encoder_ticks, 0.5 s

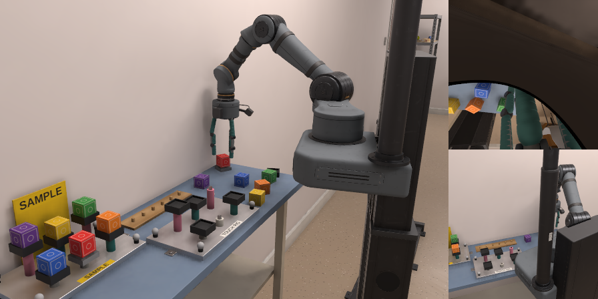R joints 79 -57 46 94 -12 47 -82, 468 -310 77, 1 0 -100, 74 -68 1, 70. Torso joints 795. Base. Camera 46 1133 543, 27 -92 -29, -96 -28 0
2951,1400,2569,3114,1910,2579,1113,70,795,0,0,2048

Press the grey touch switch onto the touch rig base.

2976,1370,2672,3089,1936,2489,1143,63,794,0,0,2048
